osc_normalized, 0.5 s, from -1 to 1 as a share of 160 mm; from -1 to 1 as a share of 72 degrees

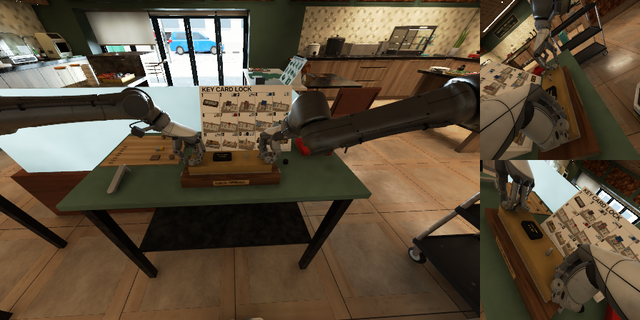R 591 -132 95, 0 -1 -100, 90 43 0, 16, tips 16 34 133, 26 67 135, 7 66 135, -11 45 62. L 594 140 95, 0 1 -100, -21 98 1, 16, tips 16 -33 134, 26 -66 135, 7 -65 135, -11 -44 63. Base. Camera 141 -5 443, 79 -4 -62, -6 -100 0

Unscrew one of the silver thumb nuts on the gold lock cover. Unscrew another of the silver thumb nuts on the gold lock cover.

[0.007, -0.003, 0.001, -0.007, 0.007, 0.537, 0.98, -0.006, 0.004, 0.000, 0.000, 0.000, 0.000, 0.000, 0.000, 0.000, 0.000, 0.007, -0.004, 0.001, 0.002, 0.003, 0.000, -0.004, 0.538, 0.97, -0.006, 0.002, 0.001, 0.000, 0.000, 0.000, 0.000, 0.000, 0.000, 0.000, -0.009, -0.006, 0.000, 0.000, 0.000]
